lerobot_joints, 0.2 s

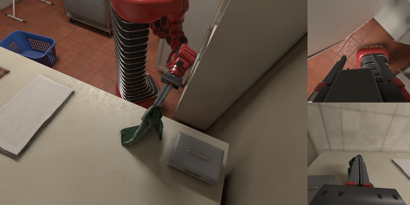R joints 79 24 28 21 -4 -29 -164, -252 -757 1216, -76 -60 -23, -62 78 0, 2. L joints -6 4 -34 36 -88 -38 -50, 407 169 697, 0 0 -100, 0 -100 0, 80. Torso joints 566. Camera -451 -1032 1750, 29 45 -84, 92 -38 12
{"right_j1.pos": 79.4, "right_j2.pos": 24.3, "right_j3.pos": 27.9, "right_j4.pos": 20.7, "right_j5.pos": -3.8, "right_j6.pos": -29.2, "right_j7.pos": -164.0, "right_grip.pos": 2, "left_j1.pos": -5.7, "left_j2.pos": 4.4, "left_j3.pos": -34.0, "left_j4.pos": 35.9, "left_j5.pos": -88.1, "left_j6.pos": -38.5, "left_j7.pos": -49.9, "left_grip.pos": 100, "t1.pos": 566.0}

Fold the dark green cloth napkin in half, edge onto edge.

{"right_j1.pos": 76.1, "right_j2.pos": 27.9, "right_j3.pos": 25.9, "right_j4.pos": 17.7, "right_j5.pos": -14.8, "right_j6.pos": -24.9, "right_j7.pos": -169.3, "right_grip.pos": 4, "left_j1.pos": -5.8, "left_j2.pos": 4.4, "left_j3.pos": -34.0, "left_j4.pos": 35.9, "left_j5.pos": -88.1, "left_j6.pos": -38.5, "left_j7.pos": -50.0, "left_grip.pos": 100, "t1.pos": 566.1}
